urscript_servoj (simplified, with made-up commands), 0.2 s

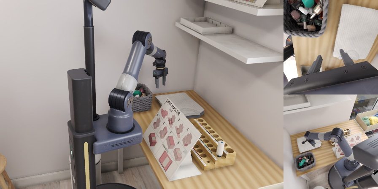R joints -37 45 70 -6 65 112, 496 303 220, 6 -7 -100, 95 31 3, 60. Torso joints 534. Base. Camera -482 -1271 1034, 42 80 -44, 89 -45 4
servoj([-0.6451, 0.7788, 1.2186, -0.1007, 1.1399, 1.9481])
rq_move(115)
set_torso([0.534])
set_base([0.000, 0.000, 0.0000])

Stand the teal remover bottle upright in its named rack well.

servoj([-0.7265, 0.8299, 1.1650, -0.1193, 1.1376, 2.0034])
rq_move(106)
